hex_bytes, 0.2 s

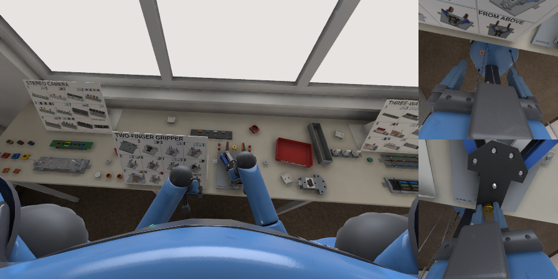R 135 812 259, 0 100 0, 94 0 33, 24. L -91 775 187, 0 100 0, 100 0 -7, 94. Base. Camera 886, 0 86 52, 100 0 0

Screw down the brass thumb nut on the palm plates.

8097FD80E802801D94D4F800800800800800800007800800800
